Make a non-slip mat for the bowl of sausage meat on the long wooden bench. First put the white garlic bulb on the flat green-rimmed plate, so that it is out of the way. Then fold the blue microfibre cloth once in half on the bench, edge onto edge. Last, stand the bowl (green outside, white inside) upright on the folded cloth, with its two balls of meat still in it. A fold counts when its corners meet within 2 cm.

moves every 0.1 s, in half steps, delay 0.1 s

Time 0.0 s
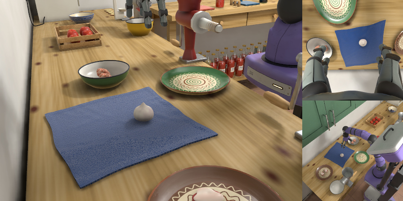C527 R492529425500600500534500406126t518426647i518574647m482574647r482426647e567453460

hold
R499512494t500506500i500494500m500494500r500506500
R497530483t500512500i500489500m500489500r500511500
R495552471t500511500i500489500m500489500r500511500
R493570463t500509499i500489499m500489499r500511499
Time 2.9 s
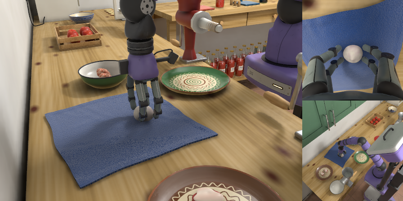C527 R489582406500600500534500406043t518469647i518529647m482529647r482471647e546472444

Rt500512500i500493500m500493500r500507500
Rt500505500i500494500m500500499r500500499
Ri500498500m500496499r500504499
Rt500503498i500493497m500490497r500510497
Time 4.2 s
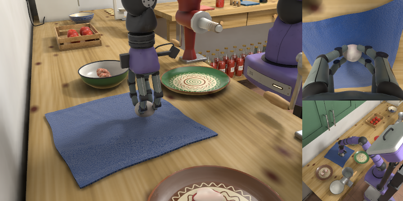C527 R491575409500600500534500406020t519482646i518518646m482521646r482476647e551466448

R550450571500514500500t500503499i500492497m500491497r500511497
R558472582500520500500t500504499i500491497m500490497r500513497
R561488587500522500500t500504498i500490496m500488496r500514496
R561494587500522500500t500502499i500492497m500491497r500512497
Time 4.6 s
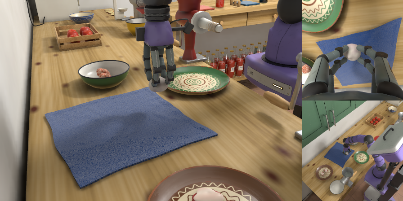C527 R502567425499600500523500403017t519484645i518517646m482520646r482477647e564455458

R561496587501522497500i500493498m500492498r500510497
R560500585501522497500t500501500
R557506580502520499500t500502499i500492497m500491497r500512496
R552514571502518499500t500501500i500493497m500492497r500510497
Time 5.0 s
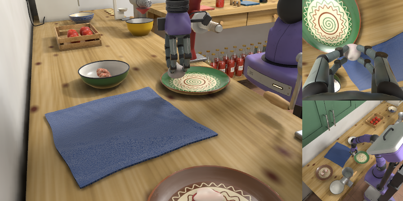C527 R516567444500600500507500400017t519484645i518517646m482520646r482477647e576448466

R538534554t500502499i500492496m500491496r500512496
R525550536500502500500t500501500i500494498m500493498r500510497
R516550523
R511540515i500493498m500492498
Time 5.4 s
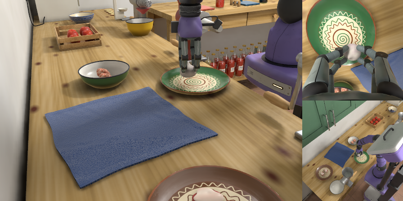C527 R524575454500600500500500400017t519484645i518517646m482520646r482477647e575449468

R507530508i500494498m500493498
R501520502
R500512500i500493497m500492497
Rt499502500i500491497m500490497r500512497
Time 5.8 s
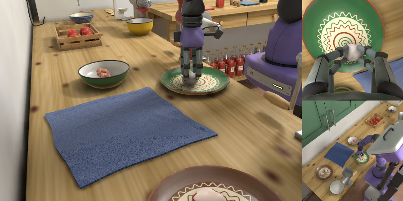C527 R525580456499600500501500400018t519484645i518518646m482521646r482478646e572450467

Rt499503499i500490496m500489496r500513496
Ri500489496m500488496r500514496
R500500500500500500500
hold
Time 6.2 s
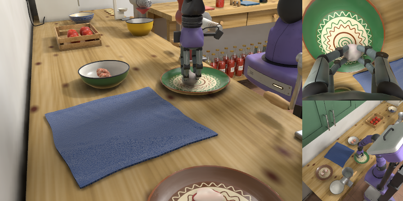C527 R524580456499600500501500400018t519484645i518518646m482521646r482478646e572450467

hold
hold
R500500500
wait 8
Rt500502499i500491497m500490496r500512496
Rt500495501i500500499m500498499r500504499
Rt500486502i500512501m500509500r500493500
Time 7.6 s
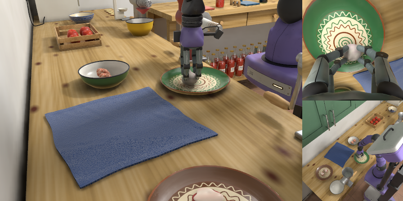C527 R524580456499600500501500400018t519483645i518517645m482520646r482477646e572450467

Rt500483502i500516501m500514501r500489501
Ri500517501m500514501r500487501
Ri500509500m500508500r500492500
Rr500497500
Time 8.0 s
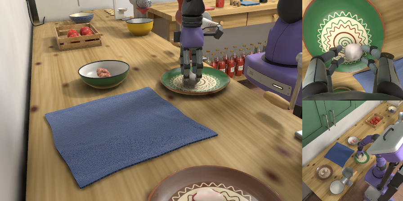C527 R524580456499600500501500400051t519467647i518534646m482534647r482466647e572450467

hold
R502490499t500499500m500501500r500499500
R501472495
R500450484t500505500i500495500m500495500r500505500
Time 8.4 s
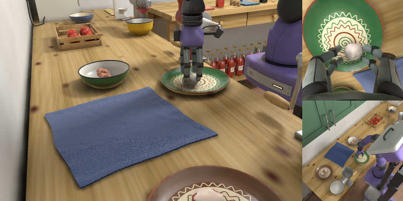C527 R525577455499600500501500400052t519466647i518534646m482535646r482465647e575449468

R499426470m500495500r500505500
R500430447499492498500t500505500m500495500r500505500
R499462418499482498500t500505500i500495500m500495500r500505500
R496494396502476499500t500501500i500499500m500499500r500501500
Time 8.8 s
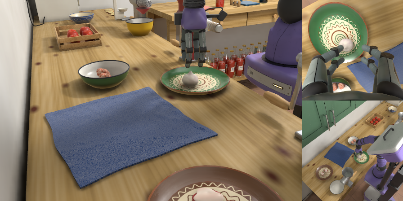C527 R524564444500600500507500400042t519472647i518529646m482529647r482470647e582446466

R497508389500474500500t500505499i500494499m500494499r500507499
R499512390500474500500t500501500i500499500m500499500r500502500
R499514393500476500500t500503499i500497499m500497499r500503499
R498516391499476498500t500499500i500500501m500500501r500500501
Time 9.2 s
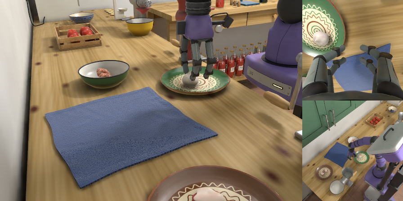C527 R524567420500600501526501403035t519475646i518526646m482526646r482474646e574450457

R498516391497476499500
R498518395498476501500
R500528403498476501500
R499538418500482500500
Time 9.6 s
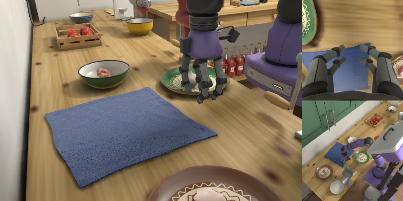C527 R523571396500600500543500410036t519474646i518526647m482526647r482474647e566457446

R498548439500490500500
R499550457
R499546473
R500534484
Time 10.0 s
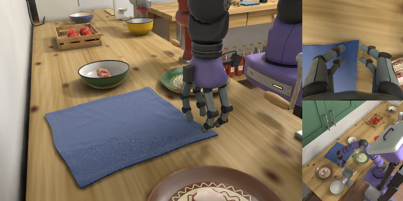C527 R523582386501600501547500412036t519474646i518526647m482526647r482474647e560465436

R501516495
R500502500
hold
hold
R501504502498502501500
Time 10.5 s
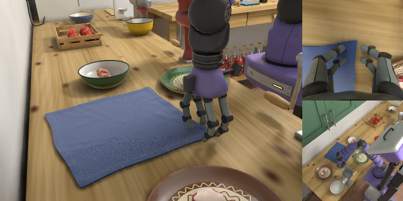C527 R523584385500600501547500412036t519474646i518526647m482526647r482474647e559466435

R504512502498508501500
R504514502498510501500
R504510502
R501506502
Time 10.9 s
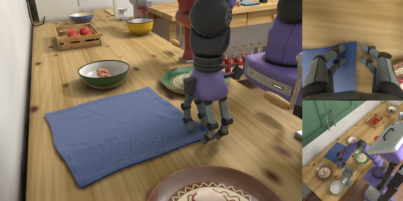C527 R523586385500600499543500410036t519474646i518526647m482526647r482474647e559467435

Rr500500499
hold
Rr500499500
Rr500499500
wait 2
Rt500504501i500495500m500494500r500504501
R499502503
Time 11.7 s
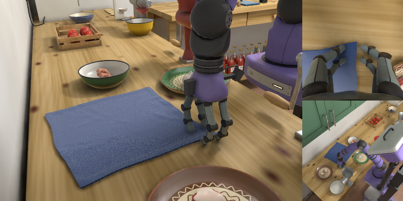C527 R523587386500600499543500410036t519474646i518526647m482526647r482474646e559467435

R499502505t500505500i500495499m500494499
R499504505t500506500i500494500m500494500r500505500
R499504505t500506500i500495500m500494500r500506500
R499504505t500505500i500496500
